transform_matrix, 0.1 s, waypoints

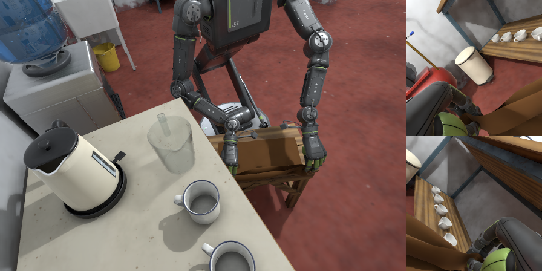R 493 -302 544, 35 -33 -88, 77 -43 47, 0, tips 14 45 121, 20 58 126, 4 56 125, -12 49 122, -28 51 109. L 613 2 551, 22 -8 -97, -91 35 -23, 0, tips 13 -48 121, 24 -57 127, 4 -57 127, -13 -48 122, -27 -49 110. Camera 898 -523 1375, -62 20 -76, 43 90 -12
right matrix: 0.528 0.773 0.352 0.493 0.843 -0.428 -0.326 -0.302 -0.101 0.468 -0.878 0.544; gripper: 0.000; thumb: 0.014 0.045 0.121; index: 0.020 0.058 0.126; middle: 0.004 0.056 0.125; ring: -0.012 0.049 0.122; little: -0.028 0.051 0.109
left matrix: -0.358 -0.908 0.218 0.613 -0.934 0.350 -0.078 0.002 -0.005 -0.232 -0.973 0.551; gripper: 0.000; thumb: 0.013 -0.048 0.121; index: 0.024 -0.057 0.127; middle: 0.004 -0.057 0.127; ring: -0.013 -0.048 0.122; little: -0.027 -0.049 0.110

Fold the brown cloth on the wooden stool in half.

right matrix: 0.532 0.776 0.340 0.482 0.840 -0.432 -0.330 -0.292 -0.109 0.461 -0.881 0.624; thumb: 0.020 0.072 0.106; index: 0.020 0.034 0.115; middle: 0.004 0.045 0.120; ring: -0.012 0.050 0.122
left matrix: -0.365 -0.906 0.214 0.599 -0.931 0.357 -0.077 0.015 -0.007 -0.227 -0.974 0.629; thumb: 0.020 -0.075 0.105; index: 0.019 -0.032 0.115; middle: 0.005 -0.043 0.120; ring: -0.013 -0.049 0.122; little: -0.027 -0.050 0.110
